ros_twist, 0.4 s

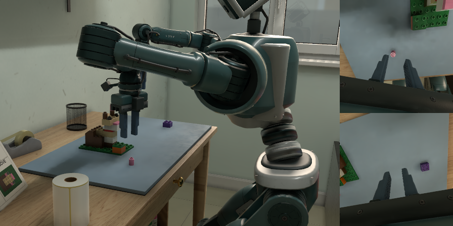R 473 -225 188, 1 0 -100, -3 -100 0, 25. L 358 120 110, 0 0 -100, -34 -94 0, 34. Base. Camera -134 1160 449, 32 -92 -23, -94 -34 4

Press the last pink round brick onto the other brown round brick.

right_twist: {linear: {x: 0.000, y: 0.000, z: 0.000}, angular: {x: 0.00, y: 0.00, z: 0.00}}
right_gripper: {position: 0.025}
left_twist: {linear: {x: -0.033, y: 0.026, z: -0.148}, angular: {x: 0.00, y: 0.01, z: 0.00}}
left_gripper: {position: 0.034}
cmd_vel: {linear: {x: 0.000, y: 0.000}, angular: {z: 0.000}}
